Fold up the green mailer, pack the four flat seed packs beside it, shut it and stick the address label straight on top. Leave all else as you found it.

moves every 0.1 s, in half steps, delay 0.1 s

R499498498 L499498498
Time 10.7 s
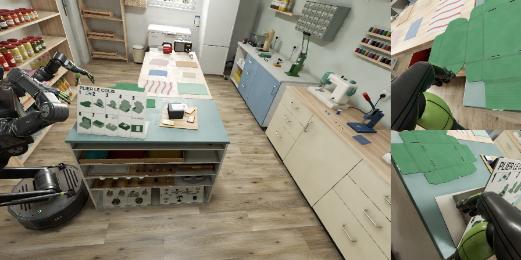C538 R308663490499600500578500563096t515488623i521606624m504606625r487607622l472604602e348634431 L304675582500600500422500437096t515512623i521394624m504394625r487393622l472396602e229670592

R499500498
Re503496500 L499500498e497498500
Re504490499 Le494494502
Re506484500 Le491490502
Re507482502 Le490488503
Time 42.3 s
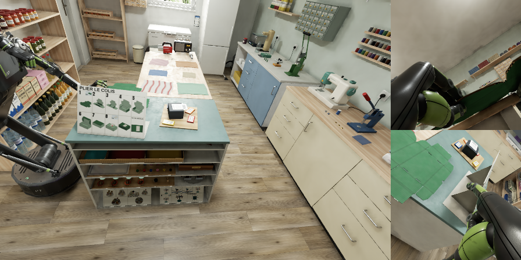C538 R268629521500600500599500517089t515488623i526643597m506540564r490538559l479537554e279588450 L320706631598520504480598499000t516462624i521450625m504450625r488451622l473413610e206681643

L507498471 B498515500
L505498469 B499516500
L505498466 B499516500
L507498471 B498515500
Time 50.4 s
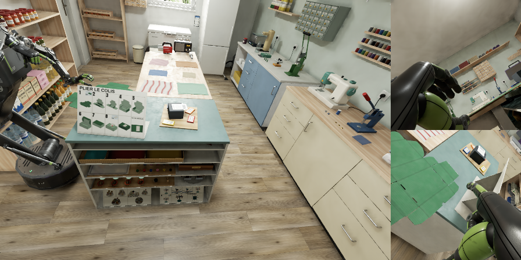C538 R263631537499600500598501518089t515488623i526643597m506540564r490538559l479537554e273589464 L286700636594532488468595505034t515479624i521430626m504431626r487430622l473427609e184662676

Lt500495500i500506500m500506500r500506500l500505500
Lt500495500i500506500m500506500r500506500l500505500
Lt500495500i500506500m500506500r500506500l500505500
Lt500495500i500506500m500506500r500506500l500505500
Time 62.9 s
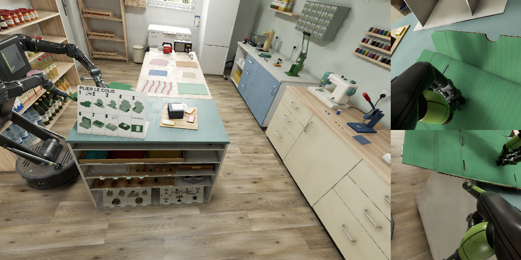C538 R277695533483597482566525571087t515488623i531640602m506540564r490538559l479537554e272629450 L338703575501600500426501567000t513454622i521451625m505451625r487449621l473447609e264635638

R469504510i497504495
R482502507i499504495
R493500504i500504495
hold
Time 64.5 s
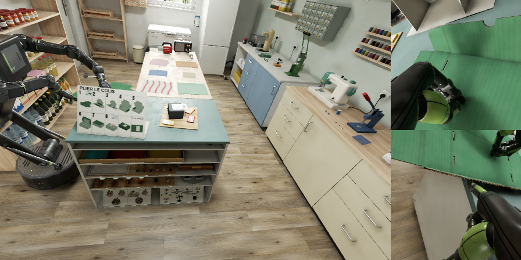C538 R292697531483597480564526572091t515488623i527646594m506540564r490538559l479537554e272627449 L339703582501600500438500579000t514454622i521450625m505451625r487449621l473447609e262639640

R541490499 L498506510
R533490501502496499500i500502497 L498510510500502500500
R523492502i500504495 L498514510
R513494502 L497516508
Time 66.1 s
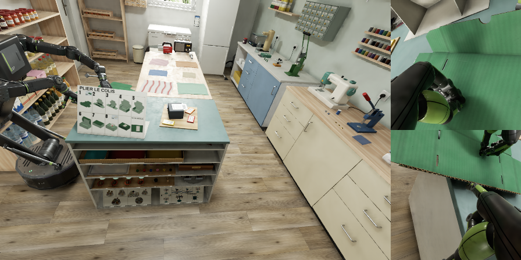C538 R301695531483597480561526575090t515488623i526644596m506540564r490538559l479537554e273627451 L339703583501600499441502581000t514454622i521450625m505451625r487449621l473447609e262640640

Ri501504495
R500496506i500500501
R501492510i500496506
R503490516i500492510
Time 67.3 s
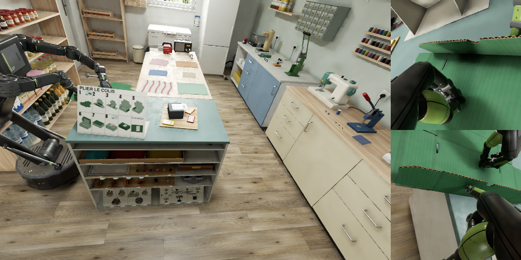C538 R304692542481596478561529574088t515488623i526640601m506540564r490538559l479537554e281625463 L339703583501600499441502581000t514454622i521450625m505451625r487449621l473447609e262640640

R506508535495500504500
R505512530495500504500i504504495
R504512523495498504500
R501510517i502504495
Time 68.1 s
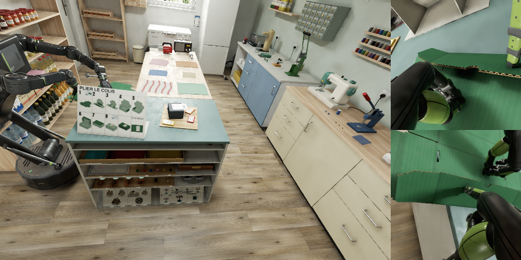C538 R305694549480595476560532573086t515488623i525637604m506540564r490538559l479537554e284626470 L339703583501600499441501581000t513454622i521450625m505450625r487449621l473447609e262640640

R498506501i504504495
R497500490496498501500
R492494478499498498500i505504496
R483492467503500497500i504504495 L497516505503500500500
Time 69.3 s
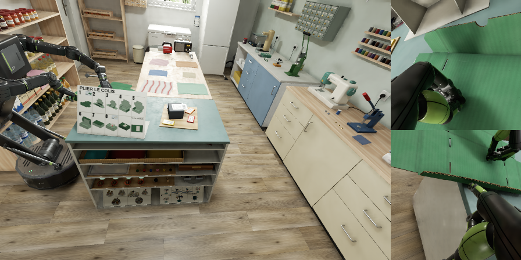C538 R289694534483597481564525572090t515488623i525645596m506540564r490538559l479537554e273627450 L339703583501600499441502581000t513454622i521451625m505450625r487449621l473447609e262640640

R444508506498504501500
R445508513e508506509
R451506513
R464504513
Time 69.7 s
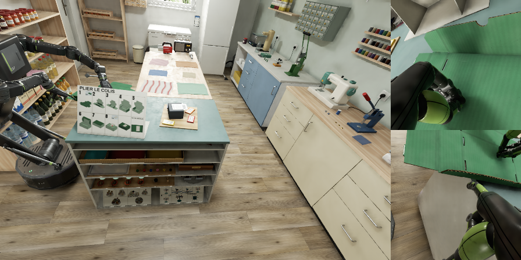C538 R276695535483597481566526571089t515488623i527643596m506540564r490538559l479537554e273629451 L339703583501600499441501581000t513454622i521451625m505450625r487449621l473447609e262640640

R474504512500500500500
hold
hold
hold
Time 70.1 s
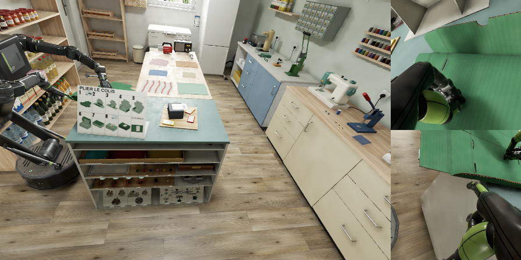C538 R272696536483597481566526571089t515488623i527643596m506540564r490538559l479537554e274630453 L339703583501600499441502581000t513454622i521451625m505451625r487449621l473447609e262640640

R498498501
hold
R498500507
R500502516
R501504526500502500500
R502504533500504500500
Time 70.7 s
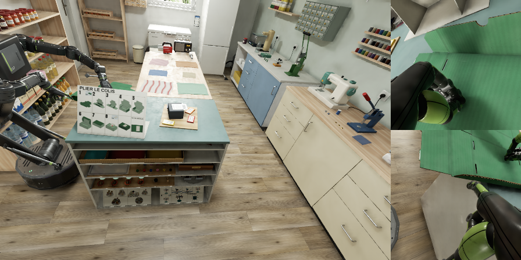C538 R272697538482597481566526571089t515488623i527643596m506540564r490538559l479537554e277631456 L339703583501600499441501581000t513454622i521451625m505450625r487449621l473447609e262640640

R501500536500506500500
R501492536500508500500
R501488536500510500500i500498503
R504490536500510500500i501496505
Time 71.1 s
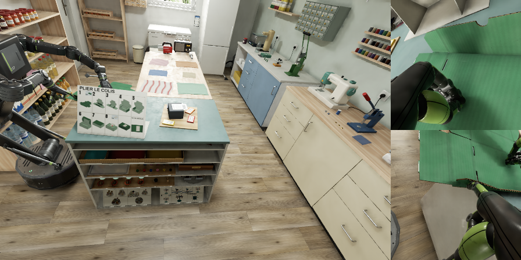C538 R272696546481597482569526567089t515488623i526642598m506540564r490538559l479537554e281632465 L339703583501600499441502581000t513454622i521451625m505451625r487449621l473447609e262640640

R507490536500512500500i501496505
R507490536500514500500i502499501
R513490534500516500500i502504496
R519490531502520499500i503509490
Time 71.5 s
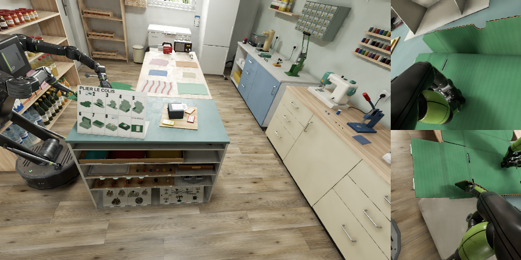C538 R274695554479596484576527560086t515488623i527637603m506540564r490538559l479537554e285632473 L339703583501600499441502581000t513454622i521451625m505450625r487449621l473447609e262640640

R524488525500522497500i501510489
R528490518499524498500i499509489
R532492510500526500500i496506491
R534494500502526499500i495504494
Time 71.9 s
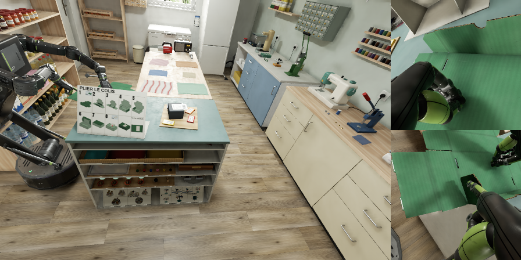C538 R279693558477597487584526548091t515488623i529646593m506540564r490538559l479537554e286632478 L339703583501600499441502581000t513454622i521450625m505450625r487449621l473447609e262640640

R529498494502520499500i496503494
R523502493500516500500
R513502497500510500500i501503495
R504500499i505503495
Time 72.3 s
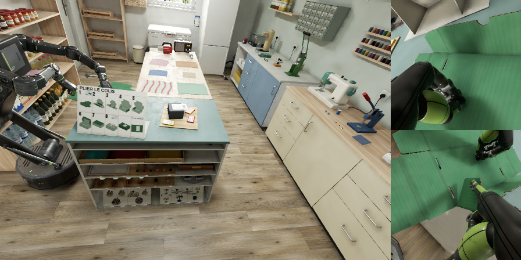C538 R285693558475597492591526533092t515488623i524649590m506540564r490538559l479537554e286632478 L339703583501600499441502581000t513454622i521451625m505450625r487449621l473447609e262640640

Ri507502496
Ri507499501
Ri503496505
Ri498496507
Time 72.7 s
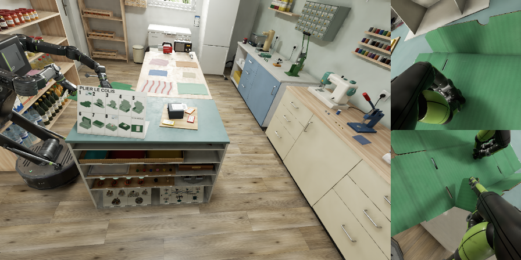C538 R286693558476597492591526532093t515488623i532650587m506540564r490538559l479537554e286632478 L339703583501600499441502581000t513454622i521451625m505450625r487449621l473447609e262640640

Ri492493510
R499500498i489491511
Ri489491510
Ri491496503
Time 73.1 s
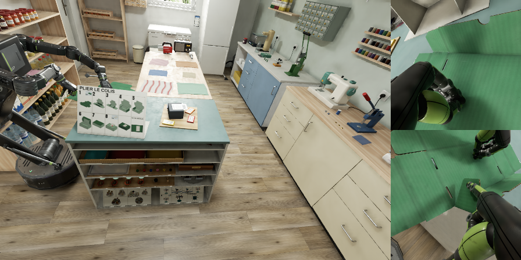C538 R286693558476597492591526533088t515488623i524641600m506540564r490538559l479537554e286632477 L339703583501600499441502581000t513454622i521451625m505450625r487449621l473447609e262640640

Ri497502497
Ri504504495
Ri511505494
Ri511507492
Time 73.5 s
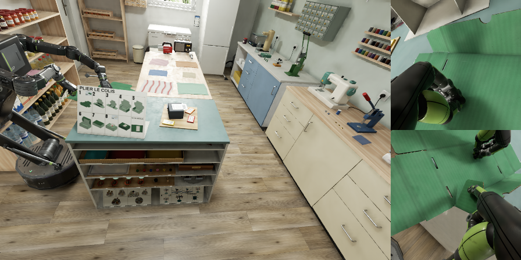C538 R286693557476597492591526533088t515488623i523641599m506540564r490538559l479537554e286632477 L339703583501600499441502581000t513454622i521451625m505450625r487449621l473447609e262640640

Ri511507490
hold
R500498500i499500499
Ri489496507
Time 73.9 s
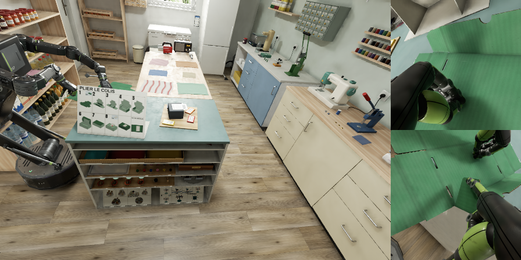C538 R286693557476597492591526532092t515488623i536648589m506540564r490538559l479537554e286632477 L339703583501600499441502581000t513454622i521451625m505450625r487449621l473447609e262640640

Ri489494509
Ri489493508
Ri490492508
Ri493493506
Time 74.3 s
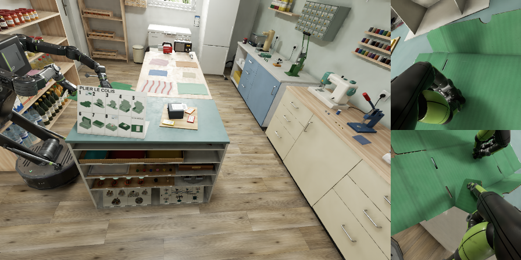C538 R286693557476597492591526533088t515488623i523641599m506540564r490538559l479537554e286632477 L339703583501600499441502581000t513454622i521451625m505450625r487449621l473447609e262640640

Ri500498502
Ri508504496
Ri511509491
Ri511509489
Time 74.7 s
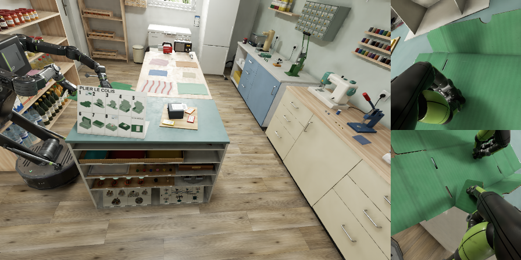C538 R286693557476597492591526533088t515488623i525640601m506540564r490538559l479537554e286632477 L339703583501600499441502581000t513454622i521451625m505450625r487449621l473447609e262640640

Ri510508489
Ri504504493
Ri496500500
Ri489494508
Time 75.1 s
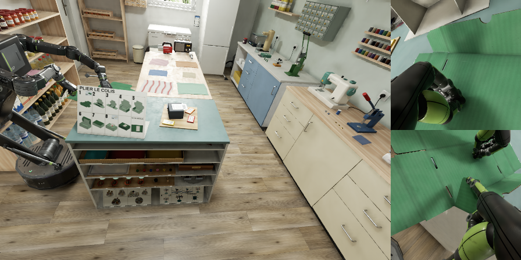C538 R286693557476597492591526532092t515488623i536649589m506540564r490538559l479537554e286632477 L339703583501600499441502581000t513454622i521451625m505450625r487449621l473447609e262640640

Ri489493510
Ri489494508
Ri490495505
Ri495496504
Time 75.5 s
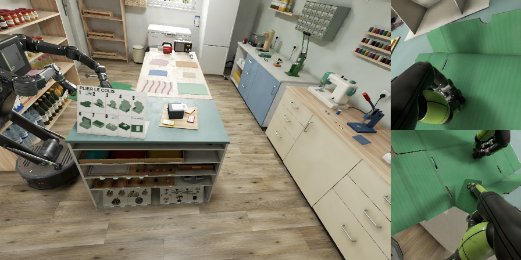C538 R286693557476597492591526533089t515488623i524642598m506540564r490538559l479537554e286632477 L339703583501600499441502581000t513454622i521451625m505450625r487449621l473447609e262640640

Ri502500501
Ri510504496
R494498500i511507491
R483496499500498500500i511503495
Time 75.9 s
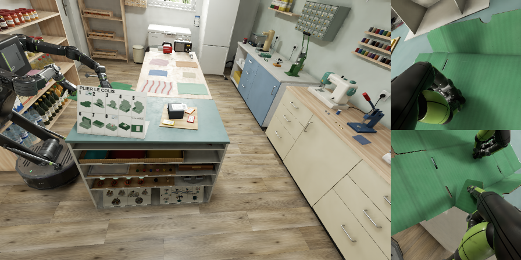C538 R286693557476597492591526533088t515488623i526642600m506540564r490538559l479537554e286632477 L339703583501600499441502581000t513454622i521451625m505450625r487449621l473447609e262640640

R475494495500496500500i508503495
R468490490498494501500i502504495
R474486488500494500500i495505495
R488482492500494500500i493504495
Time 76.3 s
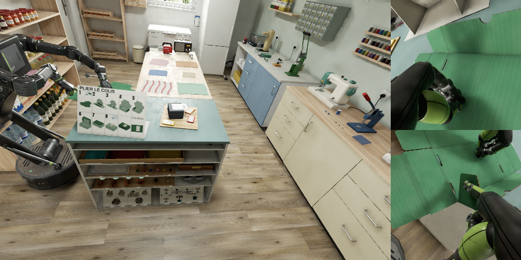C538 R280691556476597491590526536090t515488623i534644596m506540564r490538559l479537554e286632476 L339703583501600499441502581000t513454622i521451625m505450625r487449621l473447609e262640640

R501480492499492498500i492502498 L495506507
R512476487500492497500i490499501 L495490510500498500500
R517474486503492497500i491497503 L497470515499496498500
R514470488502490496500i495498503 L496450520495496497500e492474531
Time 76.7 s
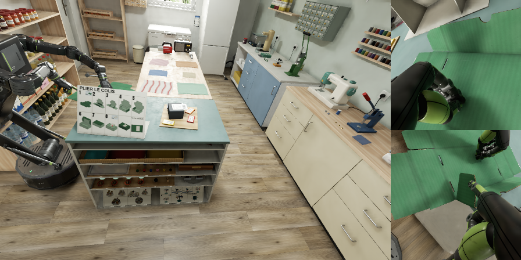C538 R281688553477597490588525540091t515488623i525647593m506540564r490538559l479537554e285629473 L339703584501600499441501581000t513453622i521450625m505450625r487449621l473447609e262639641

R509470492502488496500i503498503e495476478 L489446528493496495500
R509468492503486495500i506499502 L481456537492498494500
R512466492503486495500i505499501 L477462544492498494500
R512470495503486495500i503500499 L469472553492498494500
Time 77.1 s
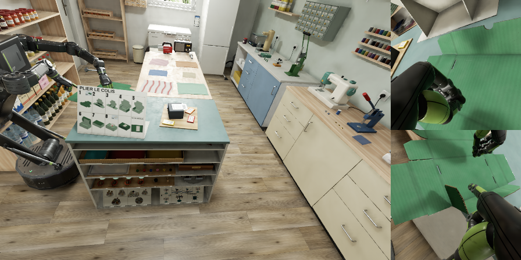C538 R285680551482598490584520550089t515488623i525643597m506540564r490538559l479537554e283623467 L337692592505600494439508579000t513453622i521450625m505450625r487449621l473447609e256634653

R510468497503486495500i501500499 L464472560492498494500
R509466495503486495500 L459478566492498497500
R507468496503486495500 L460482563493498495500
R503474500502490496500 L465490551495498497500
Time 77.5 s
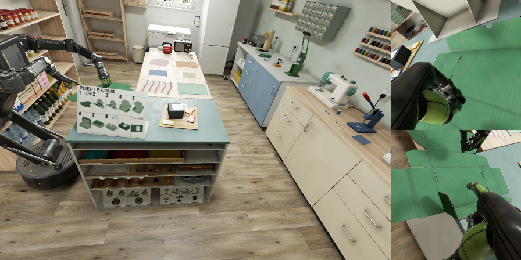C538 R288673550487599491579516559089t515488623i526643597m506540564r490538559l479537554e281620463 L329687605510599488438515577000t513453622i521450625m505450625r487449621l473447609e244634666

R503484500502494499500 L475496532496498498500
R500494500
L497498500
hold
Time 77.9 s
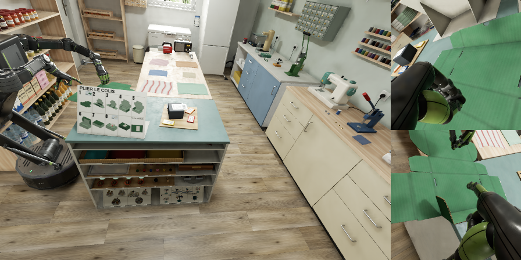C538 R288671551489599491577514562089t515488623i526643597m506540564r490538559l479537554e281620462 L325686611512598486438518576000t513453622i521450625m505450625r487449621l473447609e239635670

hold
hold
hold
R497498497 L499498498
R497498497
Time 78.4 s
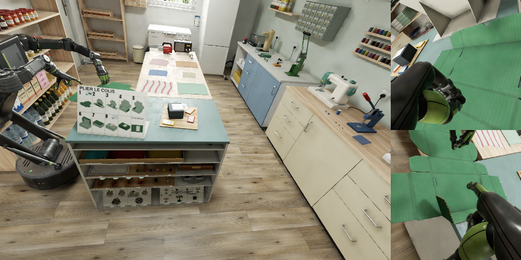C538 R288671550489599491577514562089t515488623i526643597m506540564r490538559l479537554e281620462 L325686611511598486438518576000t513453622i521450625m505450625r487449621l473447609e239635670

hold
hold
Lt499513502i499494501m500507495r502510494l504505497
Lt498520503m500512492r503512493l506510495
Lt496527504i499490502m500512492r502512493l506510495
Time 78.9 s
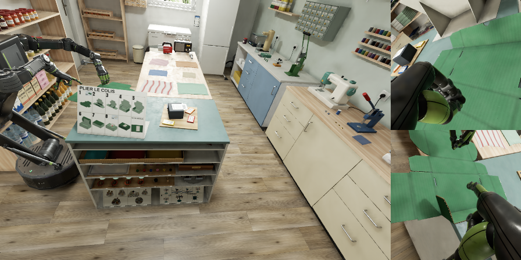C538 R288671550489599491577514562089t515488623i526643597m506540564r490538559l479537554e281620462 L325686611511598486438518576000t514458623i521448626m505452623r488455618l475450608e239635670

Lt492532502i500486503m500512491r502511492l504509494
Lt493527500i501486503m500511491r500511491l504509494
Lt495522498i501488501m501509491r500510491l504509493
Lt497517497i501492500m500506493r502509490l504507493
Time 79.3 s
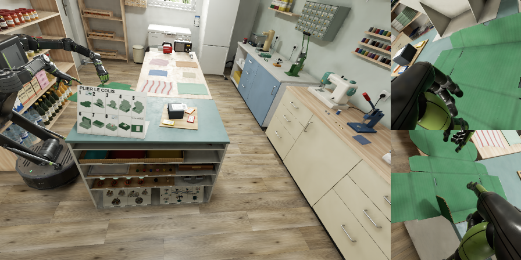C538 R288671550489599491577514562089t515488623i526643597m506540564r490538559l479537554e281620462 L325686611511598486438518576030t507494626i521431629m505469611r490469608l480463600e239635670

Lt498513497i501494500m500503495r502506492
Lm500502495r501503494l503503495
Li500493500m500501496r500502495l503502496
Li500493500m500501496r500501495l503502496
